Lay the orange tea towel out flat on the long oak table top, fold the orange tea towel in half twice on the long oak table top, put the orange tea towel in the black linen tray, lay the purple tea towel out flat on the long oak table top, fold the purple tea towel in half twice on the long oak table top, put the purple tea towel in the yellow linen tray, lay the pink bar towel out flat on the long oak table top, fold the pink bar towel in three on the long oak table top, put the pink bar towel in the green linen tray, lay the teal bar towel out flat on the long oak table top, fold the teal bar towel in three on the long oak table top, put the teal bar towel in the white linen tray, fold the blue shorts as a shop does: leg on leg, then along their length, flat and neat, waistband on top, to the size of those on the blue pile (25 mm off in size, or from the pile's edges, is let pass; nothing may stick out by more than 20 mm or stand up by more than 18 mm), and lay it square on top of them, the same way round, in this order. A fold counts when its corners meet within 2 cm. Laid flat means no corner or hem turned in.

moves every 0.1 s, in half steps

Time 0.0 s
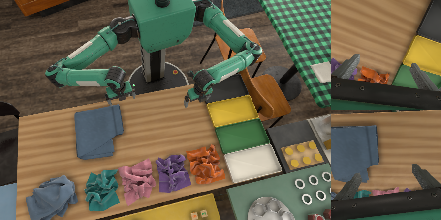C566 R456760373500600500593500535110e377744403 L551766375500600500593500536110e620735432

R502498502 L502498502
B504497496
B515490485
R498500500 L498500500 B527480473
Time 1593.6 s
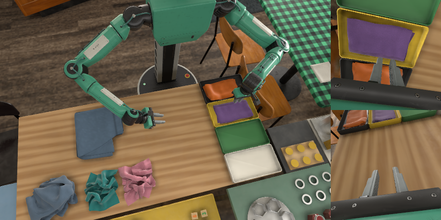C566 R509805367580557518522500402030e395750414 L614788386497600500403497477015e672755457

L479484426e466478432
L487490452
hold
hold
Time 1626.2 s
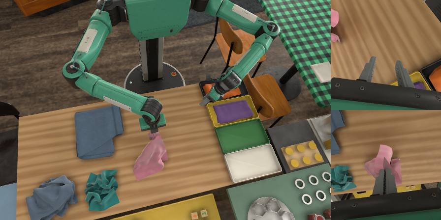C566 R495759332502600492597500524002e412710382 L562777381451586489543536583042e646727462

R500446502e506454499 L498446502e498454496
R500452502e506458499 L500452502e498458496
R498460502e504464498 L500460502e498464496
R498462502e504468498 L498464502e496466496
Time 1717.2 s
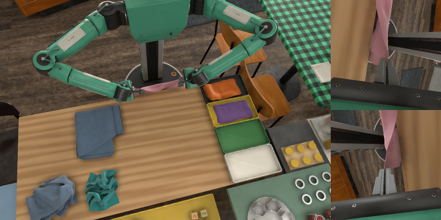C566 R464795411515580558520555419002e370723405 L535796428461581545481445582002e629705440

R507516471500500502500 L507516475
R507514471 L507514473
R509512471502500500500 L507512471500500500500
R509514475 L509514473502500500500
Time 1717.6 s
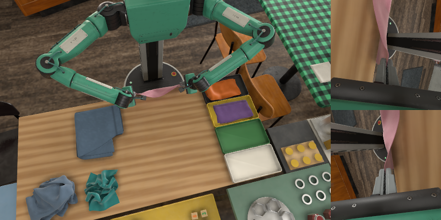C566 R465799404514580559519556419002e374724401 L536799421461580546481445581002e628708438

R507514473 L509514471
R507512473500500500500 L509514471
R507514475 L507516473502500500500
R509514473502500500500 L507516473e485514484
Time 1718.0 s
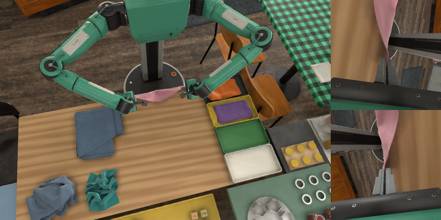C566 R467802398514579559519556420002e378726399 L538803415461579547481443580002e626712436

R509514473 L507514473
R509514471 L507514473
R509514473500500502500 L509514473502500500500
R509512471502500502500 L509514471
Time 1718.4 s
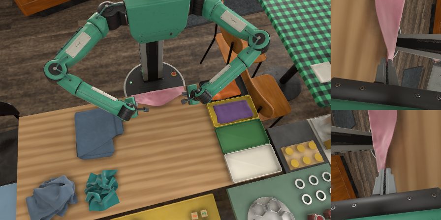C566 R469806391513579560519557420002e382727396 L540806408461579548481442579002e624715433

R509512469502500500500 L511514469502500500500
R507512469502500500500 L509514469
R507510469502500500500 L509512469502500502500
R507512469502500500500 L509512469
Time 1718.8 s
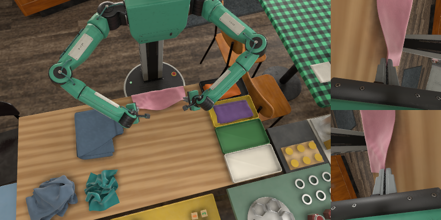C566 R470808384513578562519559422002e387730393 L542809401460578549482441579002e622719431

R507514469502500500500 L509512469502500500500
R507512469502500502500e534508483 L507512469504500500500
R509510469502500502500e536506483 L507512471
R509510467502500500500e536510483 L509512469502500500500
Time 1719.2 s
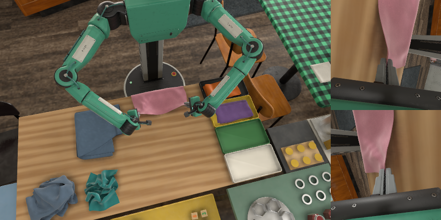C566 R472811376513576563519561423002e393731390 L543812393460576551482439577002e618723428

R509512469502500500500 L507512469502500500500
R509512469502500500500 L507512469
R509512469502500500500 L509510469502500500500e474516483
R509512469502500502500 L509512469e470518481
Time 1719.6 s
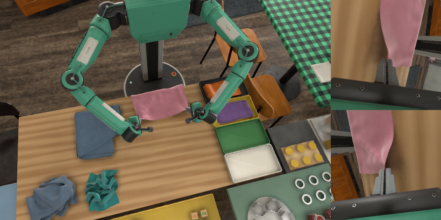C566 R474815369513575565518563424002e399734387 L545815386460575552482438576002e614726425

R509510467502500502500 L509512467502500500500e470524483
R511512467502500500500 L507514467504500500500e466528483
R509514469502500500500 L509514469e468528483
R507514473 L509514473e469524485
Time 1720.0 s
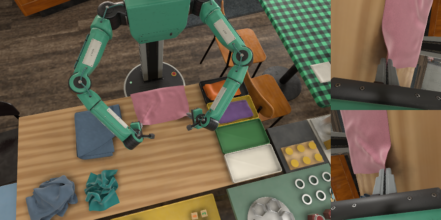C566 R476818361512574566518564425002e407737385 L547819379460574554482436575002e608731422

R507512475 L509512475
R507512475500500500500 L506512477
R506514477 L508516479
R506508484 L505508486
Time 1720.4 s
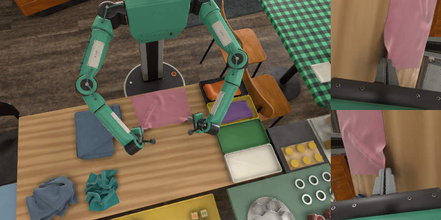C566 R477821356512574567518564426002e414740384 L548821373460574554482436575002e603735420

hold
hold
L500498504
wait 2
L500500502
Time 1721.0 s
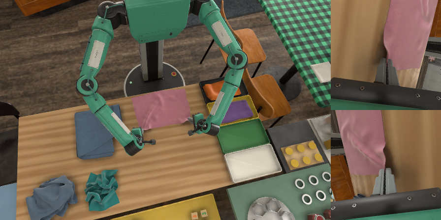C566 R477821355512574566518564425002e415740384 L548822373460574554482436575002e602735420

hold
L500500502
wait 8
R500498496 L502498498500498502500
R501498488500498500500 L505498492
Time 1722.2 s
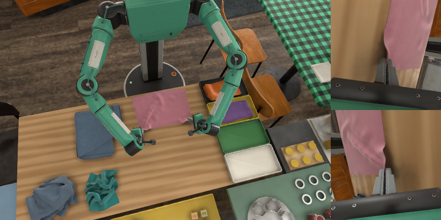C566 R477821355512574566518564425002e415740383 L548822373459574554482436574002e602736420

R502498484 L507500491500496500500
R502498482500496500500 L505498490
R502498482 L505498492
R504498484500496500500 L505498490498498500500
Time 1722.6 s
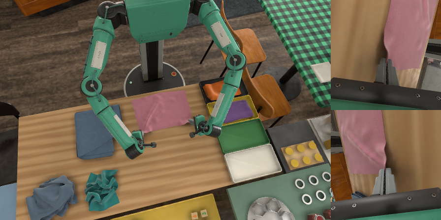C566 R477821351511574567520564426002e420742383 L550822370458574553481435574002e601737419

R502498484 L507498491500496500500
R501500486500498502500 L507500493500496500500
hold
L500498500
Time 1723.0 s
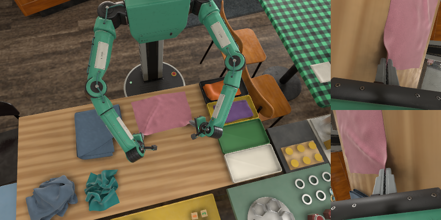C566 R478821347509573567521565427002e425743382 L551822368457573552479435573002e600738419

L500498502
hold
hold
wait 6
R498498498 L504498500
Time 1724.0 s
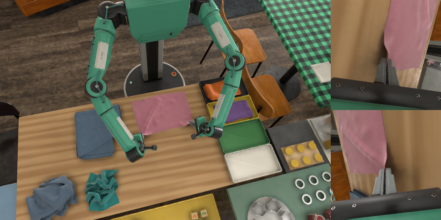C566 R477821347509574567521565426002e425743382 L551822368457574552479436574002e600738419

R495498493 L510498499
R493498493 L512498499
R492498495 L510498501
R496496498
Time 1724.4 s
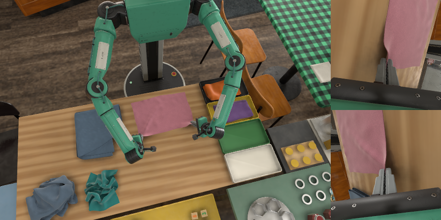C566 R476821346509574567521565426002e426743382 L553822367457574552479436574002e600738419

L502498502
hold
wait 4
R500496504
hold
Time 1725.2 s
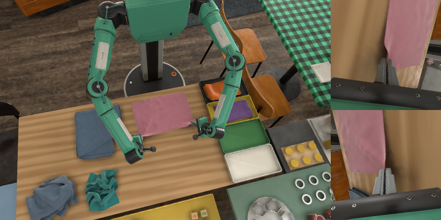C566 R476821345509574567521565426002e426743382 L553822367457574552479436574002e600738419

L500498504
hold
hold
hold
R500498504500500500515 L500498502500500500514
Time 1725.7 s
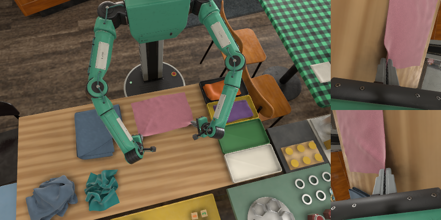C566 R476821345509574567521565426003e426743382 L553822367457574552479436574002e600738419

R500498504500500500512 L500498502500500500512
hold
hold
hold
hold
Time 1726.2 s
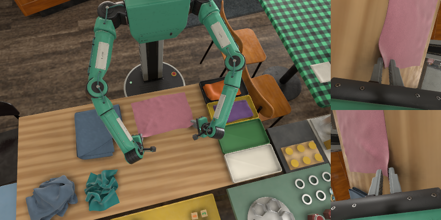C566 R476821345509573567521565427014e426743382 L553822367457574552479435573014e600738419

R503496492 L505496492
R506494480 L508494481
R509494475 L509494475
R508494477498498500500 L507494475498500500500
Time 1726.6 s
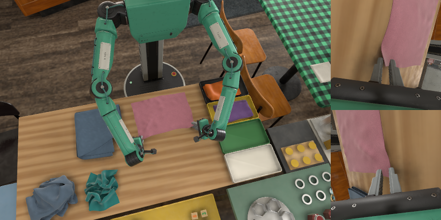C566 R477820341509573567520565427014e432744382 L554821364457573552479435573014e596740418

R508488479492498497500 L506488478492500497500
R506482480488500497500 L504482482488500497500
R504478482484500496500 L506480482484500496500
R506480482484500496500 L504480482484500496500
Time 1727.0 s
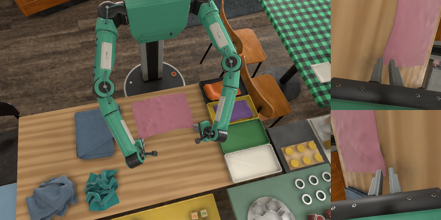C566 R479818336511578562522559422014e433742381 L555818358458578547478442578014e596737417

R506480480484500494500 L504480480484500494500
R506482482486500495500 L506482480486500495500
R501488492490500497500 L503488490492500497500
L500494498496500500500
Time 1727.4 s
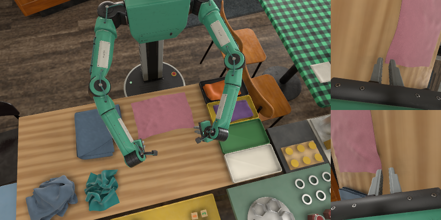C566 R480815332513583554524550417014e430738381 L556815354461583539476449583014e598733417

hold
hold
R505474513488502501536 L495474508491502493536e512466501
R508446523476502502500e426438501 L489446511479506488500e531428509
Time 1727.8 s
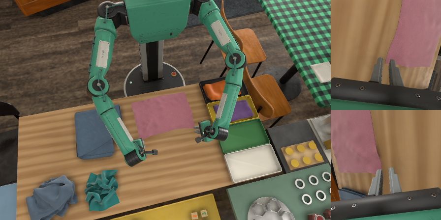C566 R480813333513585551524548415022e426736381 L556814354463585537476452585015e599729418

R503430530470500501500 L483430514473508485500
R505430533470500501500 L481434514476508484500
R507434529472500501500 L481438510476506484500
R505432527472500499500 L479436510475506486500
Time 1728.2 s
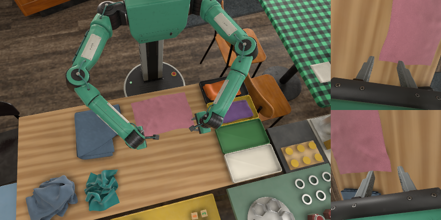C566 R481799339512594531523528407050e409720383 L552800357475594522477472593050e606711421

R498430536476500498500 L483432526479504490500
R491426549480500496500 L487428547480502494500e527424533
R489426555482500496500 L488426557482500496500e528424541
R489428555482500496500e447456531 L488426557482500496500e526428543
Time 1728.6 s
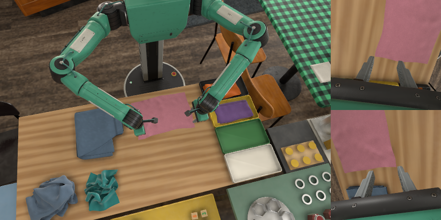C566 R480784348514598515523511403050e395710389 L548785365481598507477489597050e612693429

R489430555484500496500e451458531 L489428553482500496500e522434542
R489434549486500497500 L489432549484500496500
R493460531490500497500 L493458533
L499484512498500500500
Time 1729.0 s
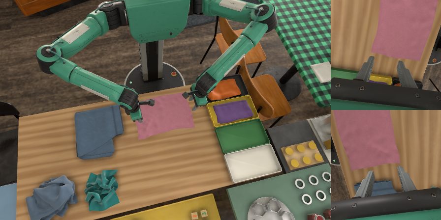C566 R478771358517599504523500403050e386702395 L546772375483599496477500597050e616681437

R500500500
hold
hold
hold
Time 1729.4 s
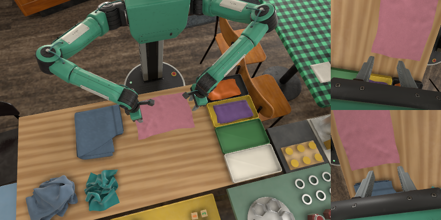C566 R478772357517599504523500403050e385703396 L546772374483599496477500597050e616681437

R501496506 L499496506
R502496504 L500496504
hold
hold
hold
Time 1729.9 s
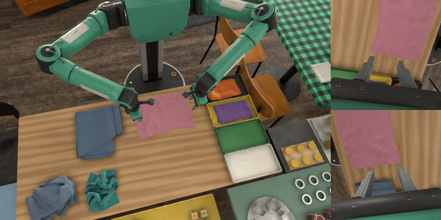C566 R478771358517599504523500403050e385702396 L546772374483599496477500597050e616681437

R502504520500514498500 L487504493500514502500
R504508539500530496500 L472508483500530504500
R505510547498536496500 L466512479500536504500
R505510549498536496500 L468510479500534504500
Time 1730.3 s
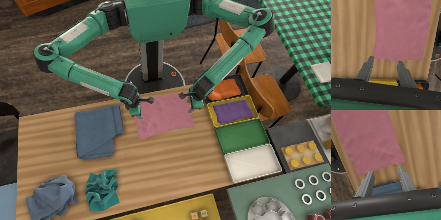C566 R478773364519598501506499400050e382703397 L541774371481598499494499600050e614686433

R505510549500534496500 L470510479502534504500
R505510547500534496500e491494507 L472510477502534504500
R506510545498534496500 L470512477500536504500
R506508545498534496500 L470512479500536504500
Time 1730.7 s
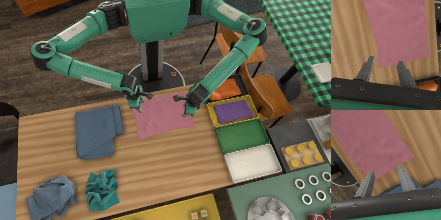C566 R479776373522597495480499402050e380702400 L535776366479598506520499598050e608693426

R504508545500534496500 L468510479500534504500e463530470
R504508543500536496500 L470508477500534504500e461528470
R504508545500536496500 L472510477500534504500
R506510545500534498500 L472512477500534504500
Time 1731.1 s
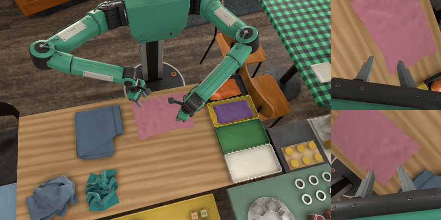C566 R480778382522597489455500410050e378701400 L528779360478597512545499589050e601699420

R510518541500534498500 L465520485500534502500
R513524535500534500500 L462526494500534502500
R513528535500536500500 L460530498500534500500
R513528533500536500500e534506477 L460530498500534500500
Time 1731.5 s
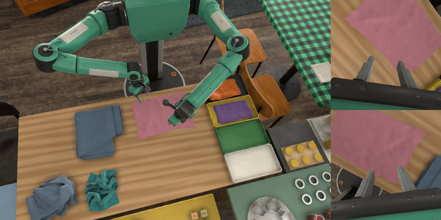C566 R482783390519597483434500425050e383703397 L520784358481597518566499575050e591706415

R511530533500534500500 L458528498498536500500
R511530535500534500500 L458528498498534500500
R511530535500536500500 L460528498500534500500
R509530533500536500500 L462530496500534500500e439532484
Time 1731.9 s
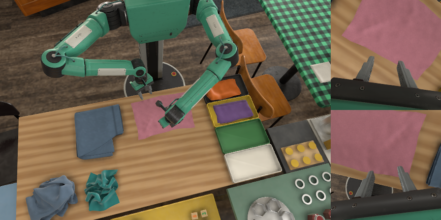C566 R484790397514597479417500445050e390706392 L511791357486597522583499555050e580713411

R509530531500534500500 L462530494500536500500e435530488
R511530533500534500500 L458530494498536500500e433532489
R511530533500534500500 L458530496498534500500e433534491
R509532531500532500500 L462532498500532500500
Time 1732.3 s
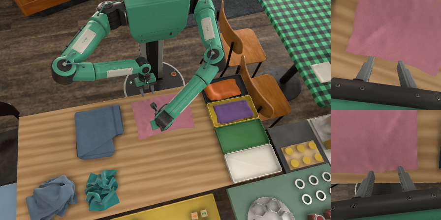C566 R486796403509597476405501468050e400712387 L502797355492597525595499532050e566719409

R504552520500520502500e534544485 L480554502500520500500
R501572508500508502500e523550488 L494574501
R502584504 L502584502
R502578504e510554497 L502576504
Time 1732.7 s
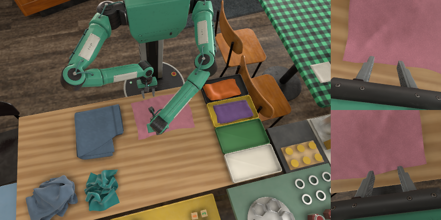C566 R487811405506597475403500477050e405723384 L499812355495596526597499523050e559729409

R500550504e506532499 L501550506
hold
hold
hold
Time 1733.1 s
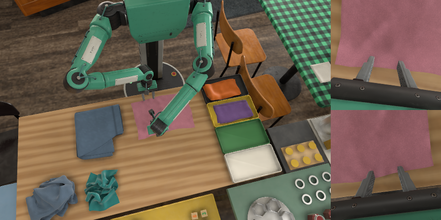C566 R486817406506597475403500477050e406727384 L499819355495597525597499523050e558733409

R502498502
hold
R502500500 L502498500
R504500498 L504500500
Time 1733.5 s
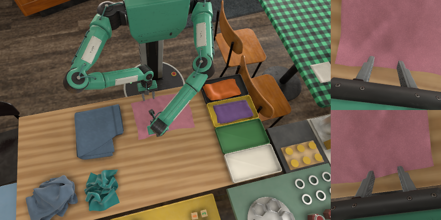C566 R487817405506597475403500477050e406727384 L499819355495597525597499523050e558733409

hold
L502498502
hold
hold
R502508500 L502506502
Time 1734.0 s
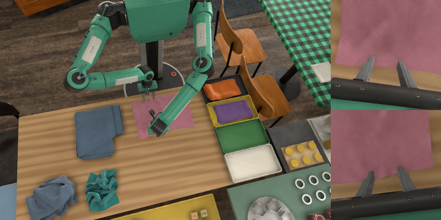C566 R487818405506597475403500477050e407727384 L499819355495597525597499523050e558733409

R502516498 L502512500
R500520496 L502516500
R500518496 L502518500
R500520500 L502520502
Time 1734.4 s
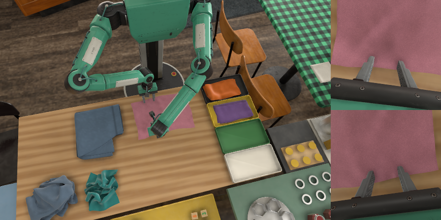C566 R487822404506597475403500477050e407730384 L499823354494597526597499523050e556736410

R502520502 L502518502
R502512502 L502512502
R502504502
hold
R500504502500500500500
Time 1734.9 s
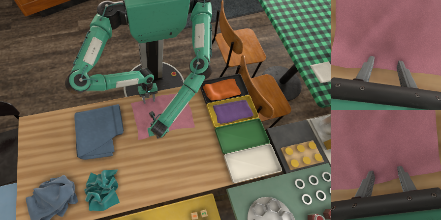C566 R487824404506597475403500477050e407732384 L499824354494597525597500523050e555738410

hold
hold
R500504502500500500497 L502510504500500500497
hold
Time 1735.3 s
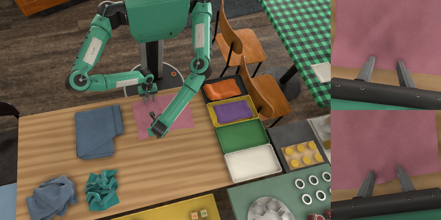C566 R487824404506597475403500477047e407732384 L499824354494597525597500523047e555738410

R502504502500500500497 L504510504500500500497
hold
R500504502502500500497 L502510504500500500497
hold
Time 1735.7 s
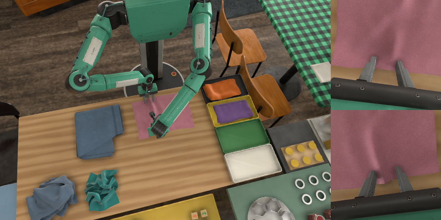C566 R487824404506597475403500476041e407732384 L499824354494597525597500523042e555738410

R500504502500500500497 L502510504500500500497
hold
R502504502500500500497 L502510504500500500497
Re506496499
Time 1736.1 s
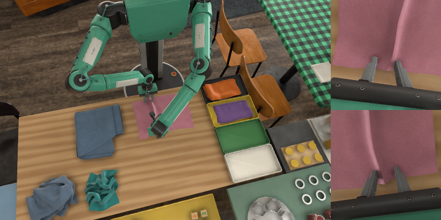C566 R487824404506597475403500476036e407732384 L499824354494597525597500523037e555738410

R500504500500500500497 L502510504500500500497
hold
R500504502500500500497 L504510504502500500497
hold
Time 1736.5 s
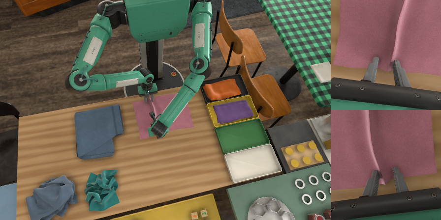C566 R487824404506596475403500476030e407731384 L499824354494597525597500523032e554737410

R502504502502500500497 L502510504500500500497
hold
R502504502500500500497 L502510504500500500497
hold
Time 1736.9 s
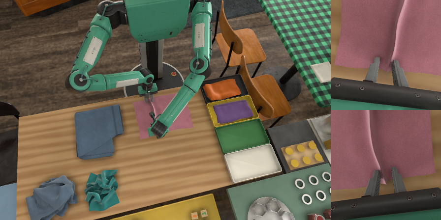C566 R487824404506597475403500476025e407731384 L499824354494597525597500523027e554737410

R500504500500500500497 L504510504500500500497
hold
R500504500500500500497 L502510504500500500497
hold
